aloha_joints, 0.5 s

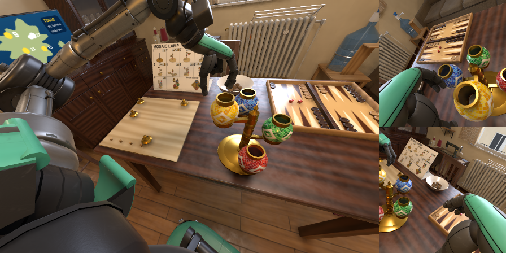R joints 83 64 -40 96 112 -80 -3, 512 -229 346, -10 37 -92, 73 66 19, 96, tips 15 -12 123, 21 106 124, 4 106 125, -13 107 122, -28 104 102. L joints 115 74 -79 124 94 -73 24, 457 192 284, -2 -2 -100, -86 50 1, 62, tips 15 -8 125, 24 -85 126, 7 -85 125, -10 -40 66, -22 -39 60. Torso joints 188. Base. Head 35 37. Camera 155 50 474, 52 46 -72, 57 -81 -11
[2.009, 1.289, -1.380, 2.168, 1.648, -1.277, 0.411, 0.65, 0.015, -0.008, 0.125, 0.024, -0.085, 0.126, 0.007, -0.085, 0.125, -0.010, -0.040, 0.066, -0.022, -0.039, 0.060, 1.455, 1.124, -0.691, 1.683, 1.961, -1.401, -0.058, 1.00, 0.015, -0.012, 0.123, 0.021, 0.106, 0.124, 0.004, 0.106, 0.125, -0.013, 0.107, 0.122, -0.028, 0.104, 0.102, 0.188, 0.000, 0.000, 0.000, 0.619, 0.647]

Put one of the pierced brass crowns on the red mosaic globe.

[1.860, 1.383, -1.412, 1.940, 1.665, -1.154, 0.049, 0.65, 0.015, -0.007, 0.125, 0.024, -0.086, 0.126, 0.007, -0.086, 0.125, -0.010, -0.040, 0.065, -0.022, -0.039, 0.060, 1.456, 1.124, -0.691, 1.683, 1.960, -1.401, -0.058, 1.00, 0.015, -0.012, 0.123, 0.021, 0.106, 0.124, 0.004, 0.106, 0.125, -0.013, 0.107, 0.122, -0.028, 0.104, 0.102, 0.188, 0.000, 0.000, 0.000, 0.619, 0.647]
